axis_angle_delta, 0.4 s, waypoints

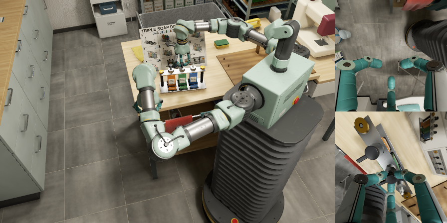R 604 -21 172, 1 0 -100, -12 -99 -1, 19, tips 0 -17 145, 15 8 145, -16 9 145. L 321 460 314, 0 0 -100, 0 -100 0, 44, tips 0 30 132, 26 -15 133, -26 -15 133. Base. Camera -349 936 1231, 51 -44 -74, -69 -73 -4

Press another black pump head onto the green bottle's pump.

right position: 0.0 0.0 0.2; rotation: 0.11 0.78 -0.61 0.8; gripper: 0.5; thumb: -0.1 1.3 -0.6; index: -1.6 -0.8 -0.9; middle: 1.6 -1.0 -0.9
left position: 0.0 0.0 0.0; rotation: 0.96 -0.04 -0.29 0.2; gripper: 4.4; thumb: 0.0 0.0 0.0; index: 0.0 0.0 0.0; middle: 0.0 0.0 0.0
base: 0.0 0.0 0.0
